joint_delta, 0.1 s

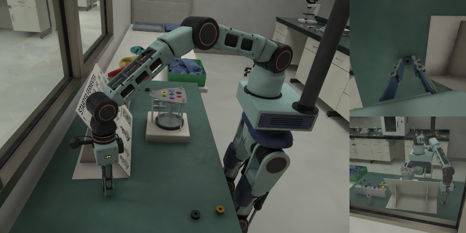R joints -27 69 9 56 -10 56 15, 595 333 32, 0 0 -100, 35 -94 0, 26. Torso joints 458. Base. Camera 451 933 642, -7 -86 -50, -100 4 8

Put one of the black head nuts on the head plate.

R499463502509504528501474
